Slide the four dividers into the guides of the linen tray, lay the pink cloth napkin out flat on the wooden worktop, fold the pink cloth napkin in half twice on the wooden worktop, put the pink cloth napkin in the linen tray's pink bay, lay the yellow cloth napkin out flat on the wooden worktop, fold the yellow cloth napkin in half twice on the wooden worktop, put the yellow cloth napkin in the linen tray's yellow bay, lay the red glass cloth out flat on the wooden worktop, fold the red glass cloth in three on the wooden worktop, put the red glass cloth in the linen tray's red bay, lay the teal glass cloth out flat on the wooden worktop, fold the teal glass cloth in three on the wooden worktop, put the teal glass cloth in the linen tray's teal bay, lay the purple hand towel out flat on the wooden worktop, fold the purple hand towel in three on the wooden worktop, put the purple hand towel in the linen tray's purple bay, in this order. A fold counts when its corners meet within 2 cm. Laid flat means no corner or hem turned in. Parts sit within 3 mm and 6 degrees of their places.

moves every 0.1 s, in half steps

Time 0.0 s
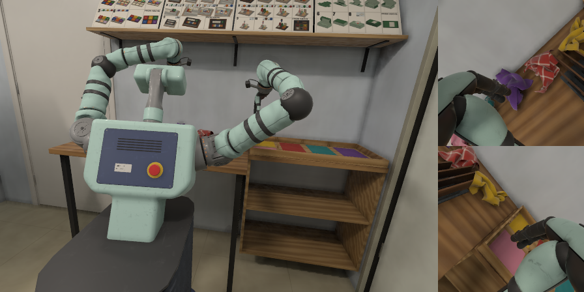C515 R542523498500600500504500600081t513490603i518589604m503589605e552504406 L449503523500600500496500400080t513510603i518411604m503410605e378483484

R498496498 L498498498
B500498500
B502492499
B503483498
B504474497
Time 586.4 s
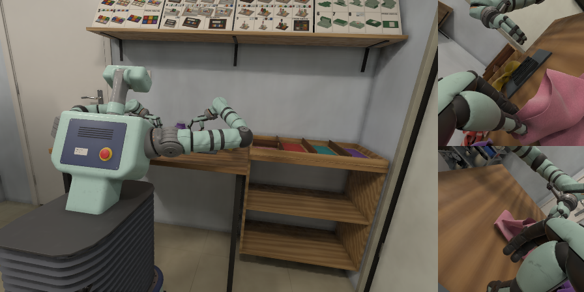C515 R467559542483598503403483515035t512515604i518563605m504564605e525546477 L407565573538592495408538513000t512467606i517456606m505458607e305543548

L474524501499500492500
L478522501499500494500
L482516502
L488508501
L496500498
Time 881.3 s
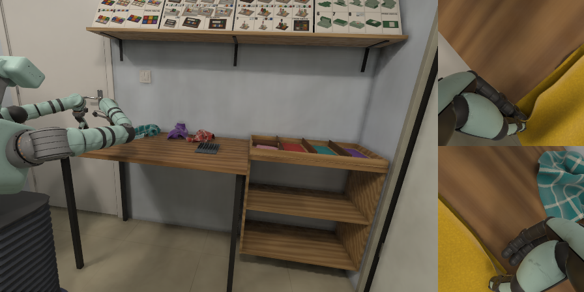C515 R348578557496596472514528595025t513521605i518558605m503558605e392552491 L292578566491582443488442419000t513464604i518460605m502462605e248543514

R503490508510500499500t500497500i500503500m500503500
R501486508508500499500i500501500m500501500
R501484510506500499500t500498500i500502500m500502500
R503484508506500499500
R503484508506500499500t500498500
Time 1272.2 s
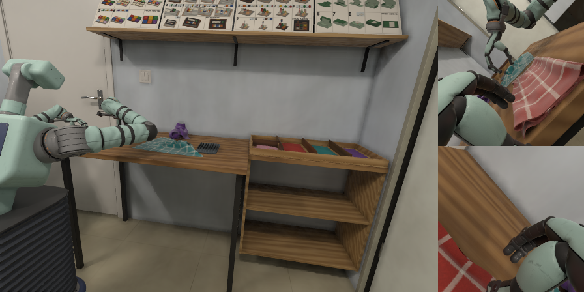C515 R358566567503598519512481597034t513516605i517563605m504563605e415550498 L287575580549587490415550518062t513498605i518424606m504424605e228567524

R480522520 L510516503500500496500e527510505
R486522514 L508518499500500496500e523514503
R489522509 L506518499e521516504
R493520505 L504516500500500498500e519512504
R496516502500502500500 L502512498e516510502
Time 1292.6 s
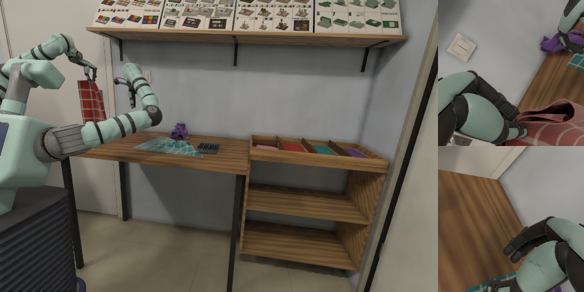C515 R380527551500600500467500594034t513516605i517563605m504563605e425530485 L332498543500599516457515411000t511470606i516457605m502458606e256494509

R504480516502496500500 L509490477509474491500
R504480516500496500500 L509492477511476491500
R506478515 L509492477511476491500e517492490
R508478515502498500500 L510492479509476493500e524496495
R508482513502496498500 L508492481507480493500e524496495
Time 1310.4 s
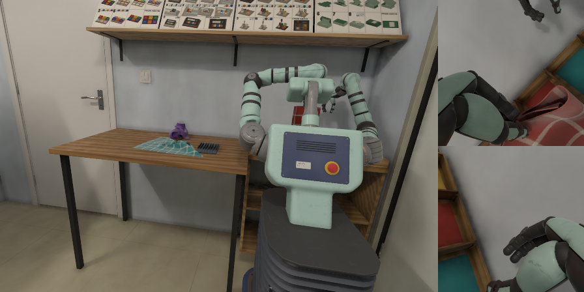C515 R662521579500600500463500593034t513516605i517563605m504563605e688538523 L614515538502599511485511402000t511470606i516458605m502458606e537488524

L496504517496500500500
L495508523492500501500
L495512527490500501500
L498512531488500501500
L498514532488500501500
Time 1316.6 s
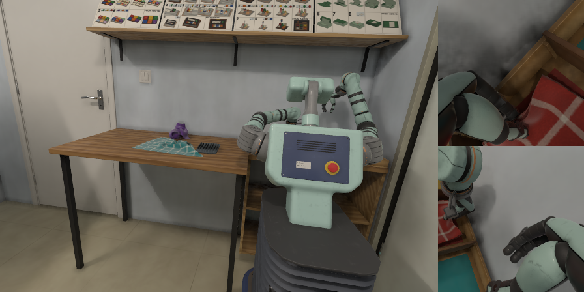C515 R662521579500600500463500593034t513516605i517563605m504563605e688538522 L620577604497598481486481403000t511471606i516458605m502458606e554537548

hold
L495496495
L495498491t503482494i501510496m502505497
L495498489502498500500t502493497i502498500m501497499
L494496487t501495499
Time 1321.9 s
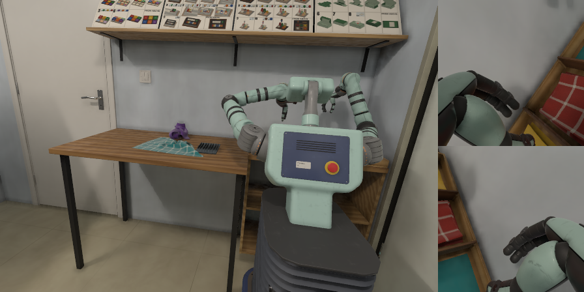C515 R661521579500600500463500593034t513516605i517563605m504563605e688538523 L596536576505599513461514409033t513484604i518438606m504438605e512516542

hold
hold
L500498498
hold
hold
L500496498
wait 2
B496500500
B485500500
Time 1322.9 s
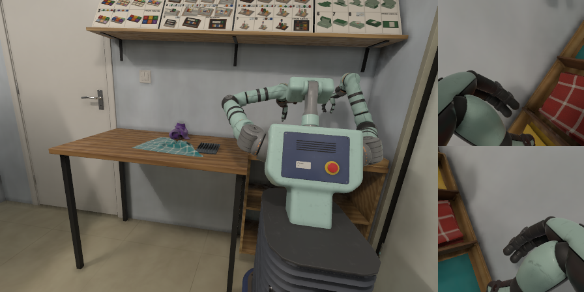C515 R661522578500600499463501593034t513516605i517563605m504563605e688538522 L596537575505599513461514409033t513484604i518438606m504438605e512516541

B470500501
B457501501
B449501501
B447501500
L500502504 B451501500
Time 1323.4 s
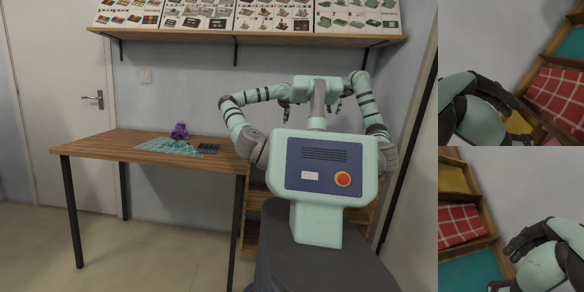C515 R657520554500600500463500593034t513516605i517563605m504563605e685538499 L592535551506599514461515409033t513484604i518438606m504438605e508516518

B460501501
B473500501
B488500500
hold
hold
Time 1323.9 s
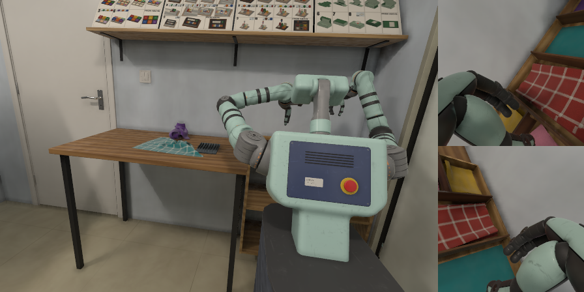C515 R655522544500600500463500593034t513516605i517563605m504563605e681539488 L590537541505599513461514409033t513484604i518438606m504438605e506517506

hold
hold
hold
hold
hold
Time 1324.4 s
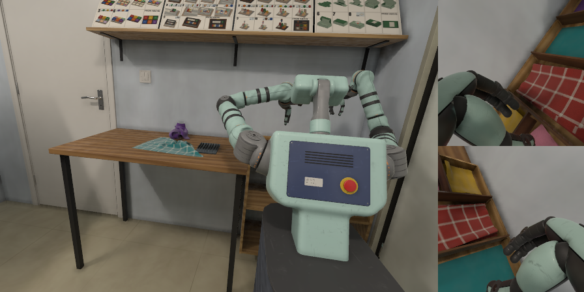C515 R655521543500600500463500593034t513516605i517563605m504563605e682538487 L590536540505599513461514409033t513484604i518438606m504438605e506516506

hold
hold
L508506499502496500500
L518520502502492500500
R500498498 L527528503502490500500
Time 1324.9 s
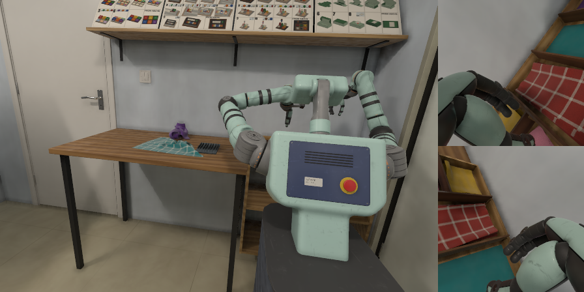C515 R655521543500600500463500593034t513516605i517563605m504563605e682538487 L592540541505599514465515408033t513484604i518438606m504438605e508517507

L533532504504488500500
L535534506506484499500
L535536506506484497500
L535538504504484498500
L535540506504486500500
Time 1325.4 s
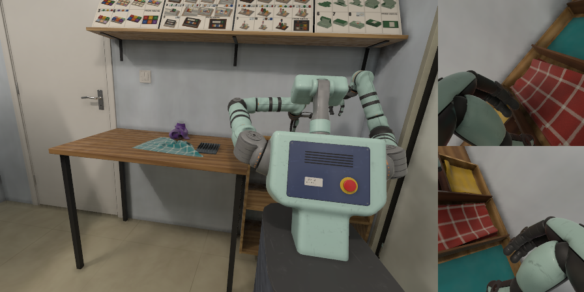C515 R655521544500600500463500593034t513516605i517563605m504563605e682538487 L602551543503598518479519404033t513484604i518438606m504438605e519518510

L535540506504486500500
L531538504504488500500
L524538501504492498500
L520540498
L516538496
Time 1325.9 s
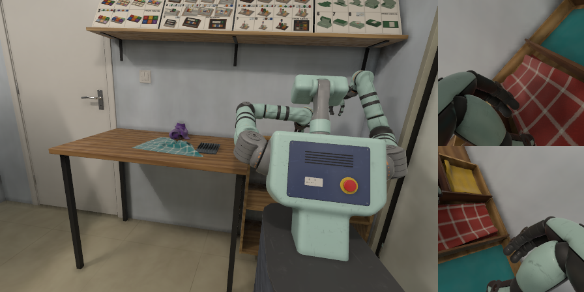C515 R655521544500600500463500593034t513516605i517563605m504563605e682538487 L610561544503598521486521403033t513484604i518438606m504438605e529522512

L512538497
L510536497
L508530497
L506524497500500500500
L502520498
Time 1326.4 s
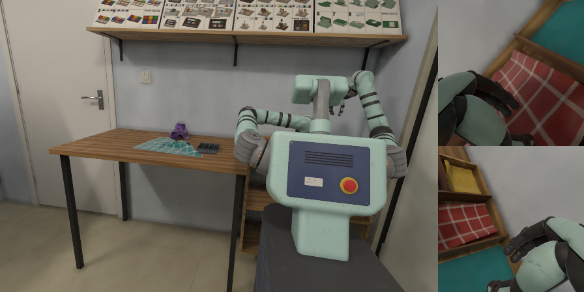C515 R655521544500600500463500593034t513516605i517563605m504563605e682538487 L613572544502598521486521403033t513484604i518438606m504438605e533527513

L500518498
L498516498
L498512498
L498508498
hold
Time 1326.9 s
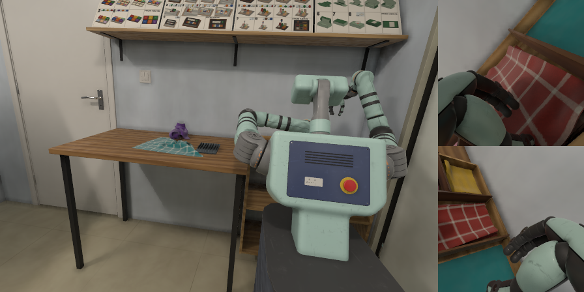C515 R655521544500600500463500593034t513516605i517563605m504563605e682538487 L613576544502598521486521403033t513484604i518438606m504438605e533530514

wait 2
L498498498
hold
L500498498
L500498496
L498500496
hold
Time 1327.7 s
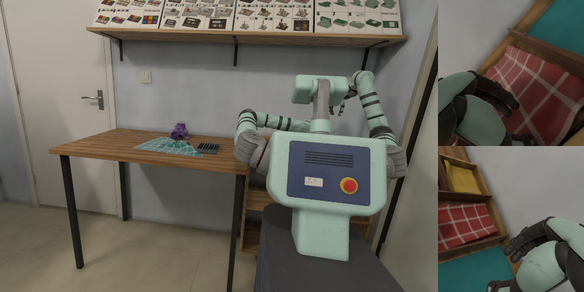C515 R655521544500600500463500593034t513516605i517563605m504563605e682538487 L613577544502598521486521403033t513484604i518438606m504438605e533531514

L498498498
L498498498
hold
L498498498
L498498498
L494500499
L492500499
L492498499
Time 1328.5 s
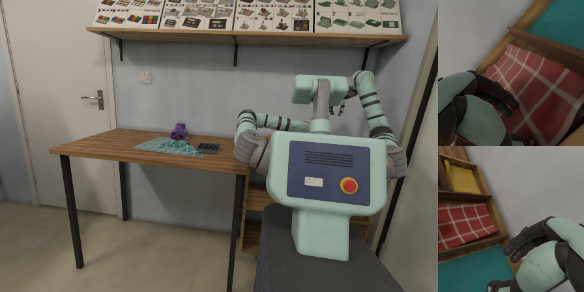C515 R655521544500600500463500593034t513516605i517563605m504563605e682538487 L612577544502598521486521403033t513484604i518438606m504438605e532531514

L492498499
L492498499
L492498499
L492498499
L492498499
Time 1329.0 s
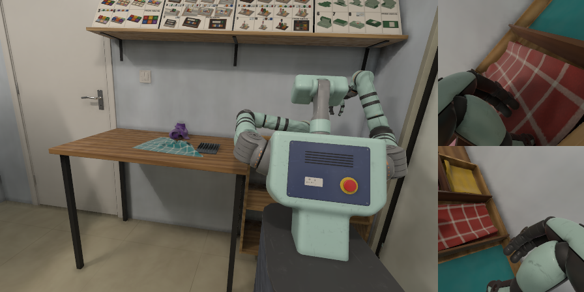C515 R655521544500600500463500593034t513516605i517563605m504563605e682538487 L610578545502598521486521403033t513483604i518438606m504438605e531531514

L492498499
hold
Lt499501500
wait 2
L498496498
Lt498501500
L496494497
L498492496
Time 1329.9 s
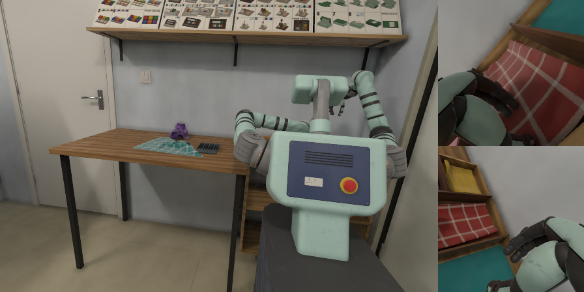C515 R655522544500600500463500593034t513516605i517563605m504563605e682538487 L609578545502598521486521403033t512483604i518438606m504438605e530531514

L500490498
L500488498t501500500
L498490496
hold
L498496498
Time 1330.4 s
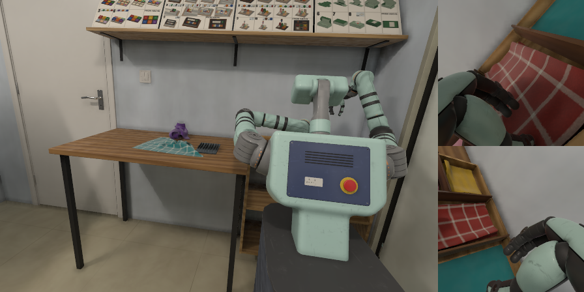C515 R655521544500600500463500593034t513516605i517563605m504563605e682538487 L609576545502598521486521403033t513484604i518438606m504438605e530530514

hold
L498494498
L496484498
L492470497498500500500
L490460497496500500500
L488454497
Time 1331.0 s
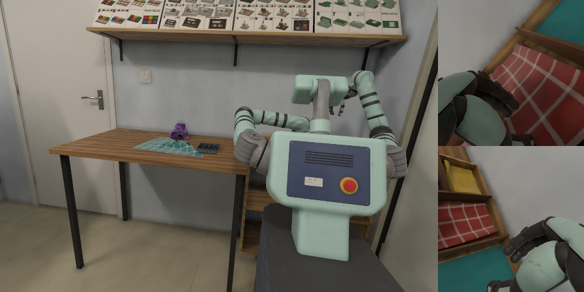C515 R655521544500600500463500593034t513516605i517563605m504563605e682538487 L608571545502598519486520403033t513484604i518438606m504438605e528527513

L485452496496502500500
L483450492496504500500
L479450490498508500500
L474452489498510500500
L469452490498510500500
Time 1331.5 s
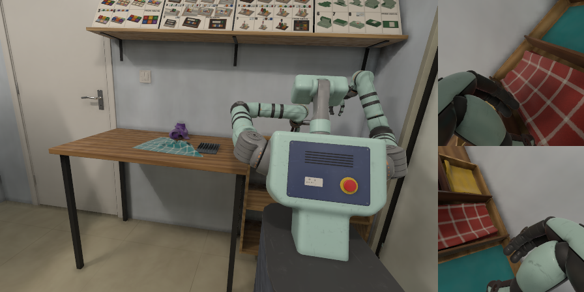C515 R655521544500600500463500593034t513516605i517563605m504563605e682538487 L603558543503599517480517403033t513484604i518438606m504438605e522521511

L468454488498512500500
L470454487498512500500
L470454487498512500500
L470456487498510500500
L471456489498510502500
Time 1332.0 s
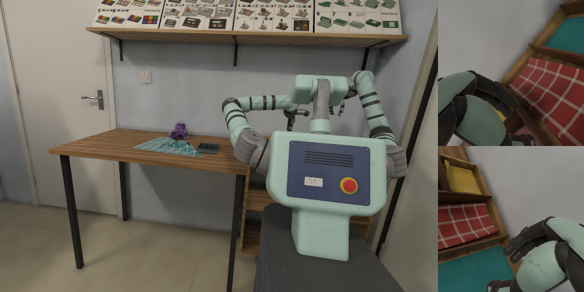C515 R655521544500600500463500593034t513516605i517563605m504563605e682538487 L595546540505599515470516406033t513484604i518438606m504438605e511518508

L471456489498512502500
L473460489498512500500
L477466491500508500500
L481472494500506500500
L489482495
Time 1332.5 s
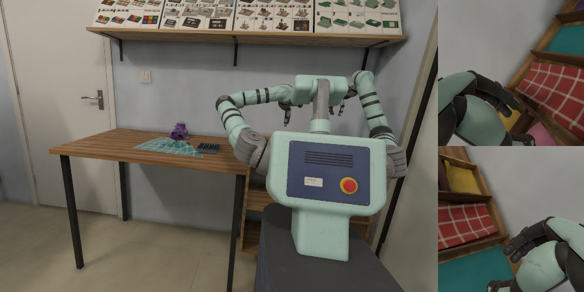C515 R655521544500600500463500593034t513516605i517563605m504563605e682538487 L589537538505599514461515409033t513484604i518438606m504438605e504515505

hold
hold
hold
B500501500
B500505500
B499510500
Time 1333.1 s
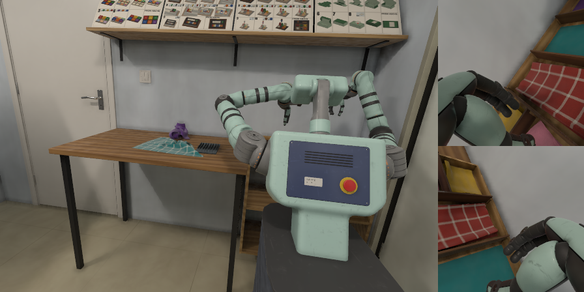C515 R655522544500600500463500593034t513516605i517563605m504563605e681538488 L588536538505599514461514409033t513484604i518438606m504438605e503515505

B499514500
B499519500
B499525500
B499530500
B498534500
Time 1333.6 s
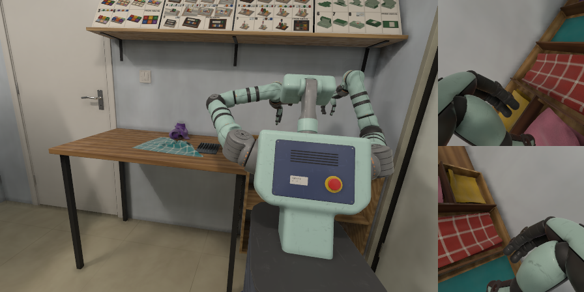C515 R643522545500600500463500593034t513516605i517563605m504563605e669538489 L576536539505599514461514409033t513484604i518438606m504438605e491515506

B498538500
B498542500
B497547500
B497551500
B497554500
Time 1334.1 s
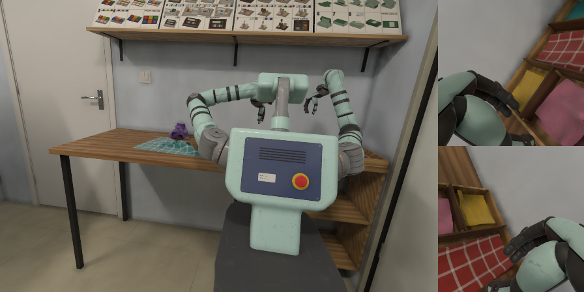C515 R619522547500600500463500593034t513516605i517563605m504563605e645538491 L552536541505599514461514409033t513484604i518438606m504438605e467515508

B497557500
B497560500
B497563501
B496566501
B496568500
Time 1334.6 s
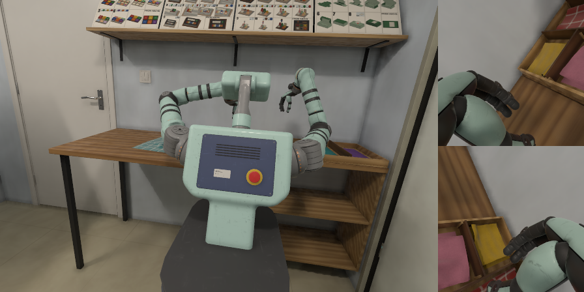C515 R585522550500600500463500593034t513516605i517563605m504563605e611538494 L518536544505599513461514409033t513484604i518438606m504438605e433515511

B496570500
B496571500
B496572500
B496573500
B496573500
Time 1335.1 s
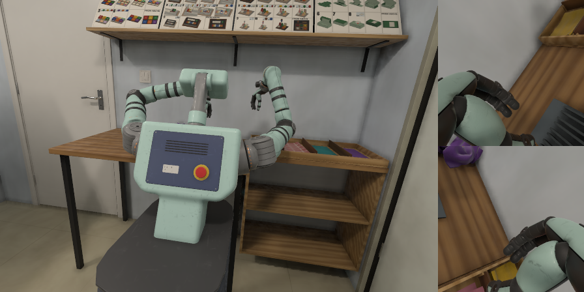C515 R545521554500600500463500593034t513516605i517563605m504563605e572538497 L478536548505599513461514409033t513484604i518438606m504438605e394515515

B496574500
B496574500
B496573500
B496571500
B497570500
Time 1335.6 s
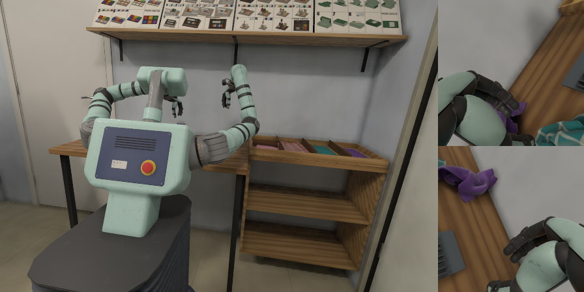C515 R504521557500600500463500593034t513516605i517563605m504563605e531538501 L437536551505599513461515409033t513484604i518438606m504438605e353515518

B497568501
B496566500
B496565500
B497562500
B497559500
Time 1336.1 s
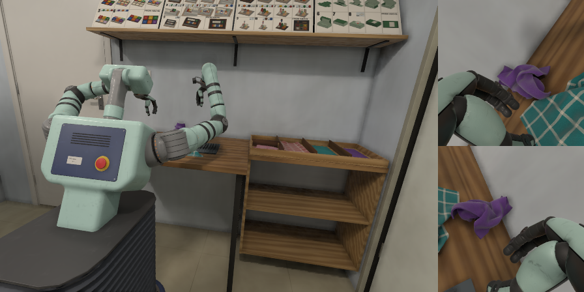C515 R471521560500600500463500593034t513516605i517563605m504563605e495538504 L404536554505599514461515409033t513484604i518438606m504438605e317515522

B497556500
B497552500
B497548500
B497544500
B498540500
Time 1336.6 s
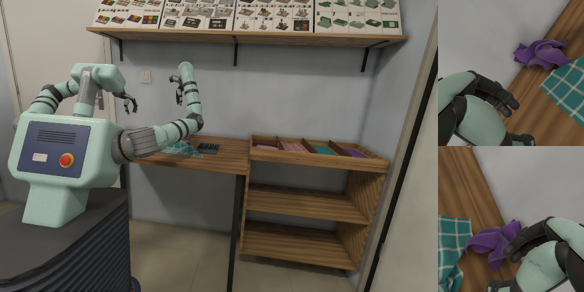C515 R439521563500600500463500593034t513516605i517563605m504563605e467538507 L373536557506599513461515409033t513484604i518438606m504438605e289515524

B498536500
B498532500
B499527500
B499522500
B499517500
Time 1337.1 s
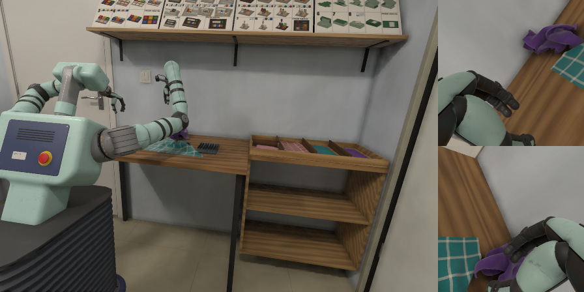C515 R424521564501600500463500593034t513516605i517563605m504563605e450538508 L357536559506599514461515409033t513484604i518438606m504438605e272515526

B499512500
B500507500
hold
hold
hold
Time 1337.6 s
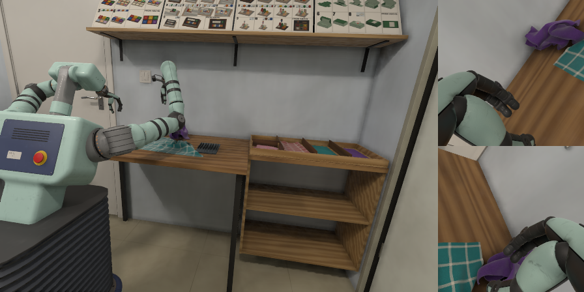C515 R419521565500600500463500593034t513516605i517563605m504563605e447538509 L353536559506599513461515409033t513484604i518438606m504438605e269515526

hold
hold
hold
hold
hold
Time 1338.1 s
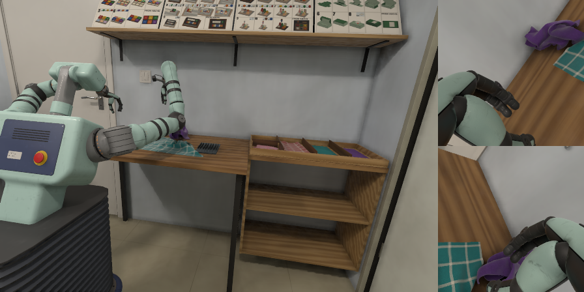C515 R420521565500600500463500593034t513516605i517563605m504563605e447538509 L353536559505599514461515409033t513484604i518438606m504438605e269515526

Re505496495
Re522484483
Re531474474
Re532468468
Re530462464
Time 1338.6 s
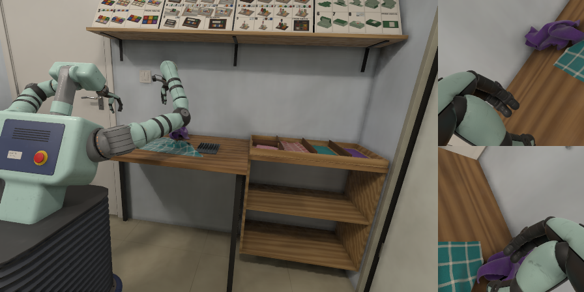C515 R420521565501600500463501593034t513516605i517563605m504563605e454532503 L353536559505599514461515409033t513484604i518438606m504438605e269515526

Re526460465
Re522460465
Re516458466 Le502508504
Re510456467
Re505468477
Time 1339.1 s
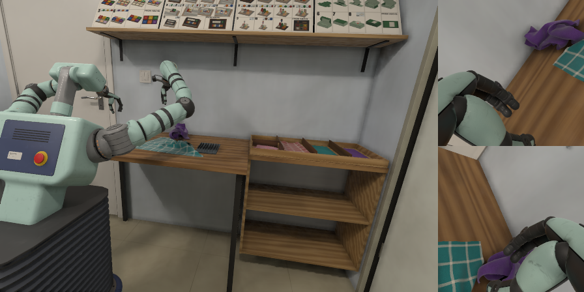C515 R420522565501600500463501593034t513516605i517563605m504563605e459520492 L353537559505599513461514409033t513484604i518438606m504438605e269516526

hold
hold
hold
hold
R491506495 L511502509502502500500
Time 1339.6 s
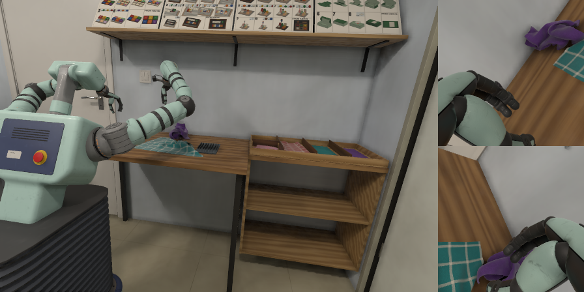C515 R420522565500600500463500593034t513516605i517563605m504563605e460518490 L353537560505599514461515409033t513484604i518438606m504438605e269515526

R480512488502502500500 L524506515502506498500
R476516487504504502500 L535510522504508498500
R472520487504504502500 L544512527506510497500
R470522483504504502500 L548516530505512495500
R470524482504506502500 L550516534505512495500
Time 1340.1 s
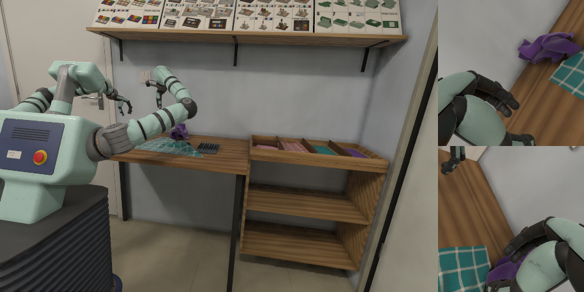C515 R413528562500600504466496594034t513516605i517563605m504563605e463520489 L365541567509598516453518414033t513484604i518438606m504438605e277520530

R470524482504506502500 L548518534505512495500
R468522482504504503500 L548518532505512495500
R468524482504504503500 L550518532505512495500
R470524482504504502500 L550518532505512495500
R470524482504504502500 L550518532507512495500
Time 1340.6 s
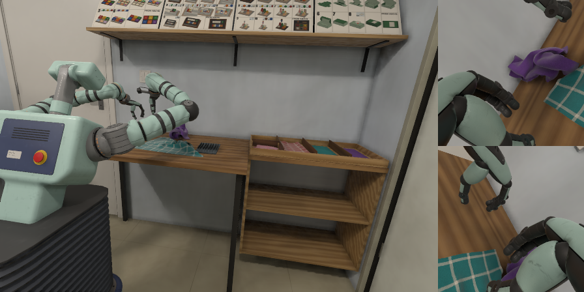C515 R404536557498600508471492595034t513516605i517563605m504563605e465522487 L379546577514597518444523420033t513484604i518438606m504438605e288528535

R468524482504504502500 L548516534507512495500
R468524484504504502500 L546516535505512495500
R466524486504504502500 L547516537505512495500
R468524484504504502500 L548516534507512495500
R468524484504504502500 L548516532507512495500
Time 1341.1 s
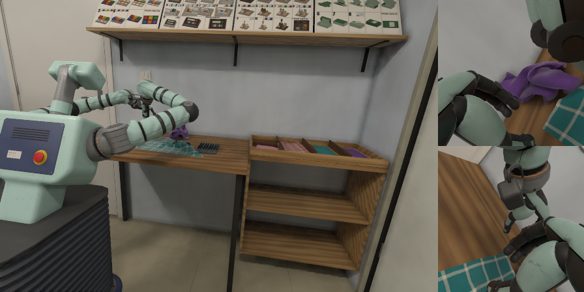C515 R396543553497599513475487596034t513516605i517563605m504563605e465524488 L394552588519596521436528428033t513484604i518438606m504438605e301535536

R468524482504506502500 L548514534505512495500
R469524480504506502500 L546514535505512495500
R467524480504502502500i501500500 L544516531507510495500
R470524485504502500500e490502513 L540520529508506497500
R478530488502502500500 L527522521506504497500
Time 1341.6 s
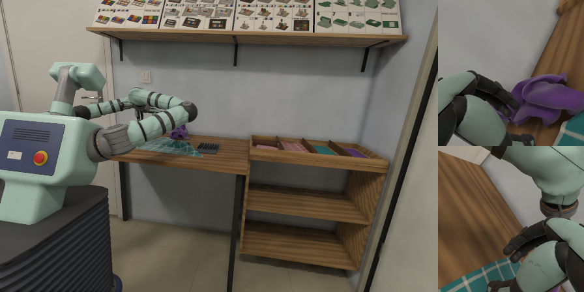C515 R389550550497599517479483596034t513516605i518563605m504563605e463524490 L405557596525594522430533436033t513484604i518438606m504438605e317540533

R487534493500502500500 L513524510
R494532497 L504518502
R495534495 L500522496502500500500
R498536496 L498526496e503512496
R498538498 L496528497e502514498
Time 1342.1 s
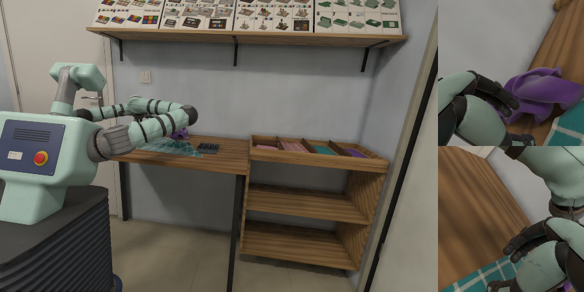C515 R388562549497599517480483596034t513516605i518563605m504563605e463528492 L408565598525594523430534438033t513484604i518438606m504438605e320544532

R498536498 L496524497
R498538500 L496528497
R498536500 L498524496
R498536498 L498524496
R498534496 L498522496
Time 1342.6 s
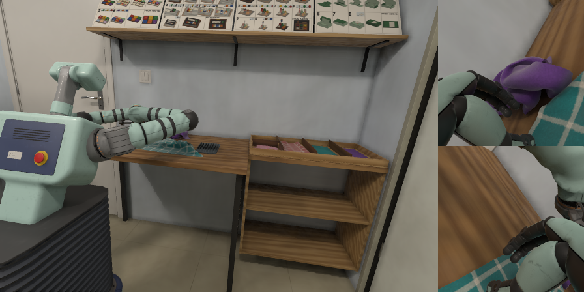C515 R387573549497599517480483596034t513516605i518563605m504563605e464533493 L408573598525594523430534438033t513484604i518438606m504438605e319548533

R498532498 L498520496
R496526498 L498518496
R496520498 L496516497
R498510498
hold
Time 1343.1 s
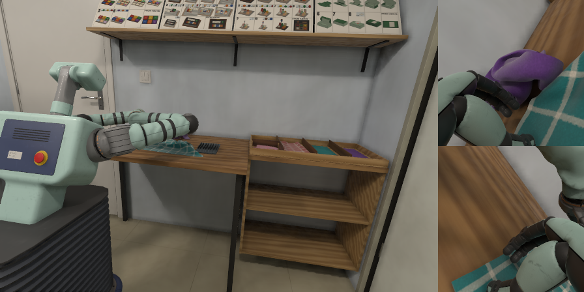C515 R387579549497599517480483596034t513516605i518563605m504563605e464538494 L408578598525594523430534438033t513484604i518438606m504438605e319551533

L498496496
hold
hold
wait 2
L495496495
L495496493
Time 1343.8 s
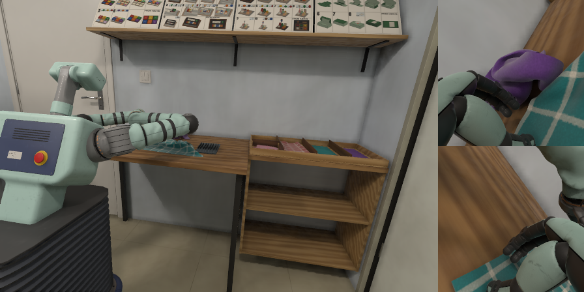C515 R387579549497599517480483596034t513516605i518563605m504563605e464538494 L408578598525594523430534438033t513484604i518438606m504438605e319551533

hold
L496496497
L496496497
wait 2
R498498498
L496498497
R498500498 L496500497
